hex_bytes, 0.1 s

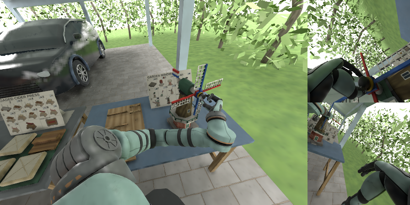R 500 426 -224, -8 91 40, 41 -34 85, 75, tips 13 -4 105, 18 83 105, 4 83 105. L 209 312 383, -39 1 92, -89 26 -38, 10, tips 7 -23 104, 16 -54 106, 6 -37 58. Base. Head 48 36. Camera 667, -6 65 76, 100 9 0

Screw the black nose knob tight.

800800800800800800111800800800800800800800800800800800800800800800FFF7F87F2806800800800800800800800800800800800
